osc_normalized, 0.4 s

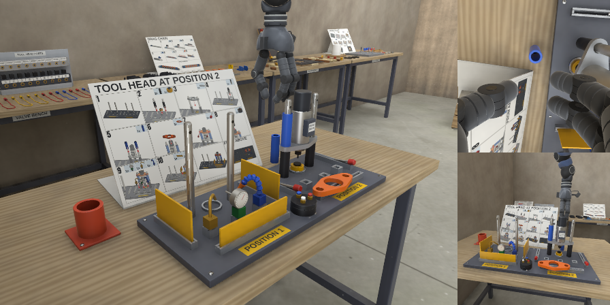R 958 -317 1010, -1 0 -100, -98 -19 1, 34, tips 0 -29 176, 15 27 178, -15 28 178. Base. Camera 180 291 1213, 80 -48 -36, -51 -86 0

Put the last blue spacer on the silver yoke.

[0.009, -0.083, -0.479, 0.000, 0.000, 0.000, 0.55, 0.000, 0.000, 0.000, 0.000, 0.000, 0.000, 0.000, 0.000, 0.000, 0.000, 0.000, 0.000]
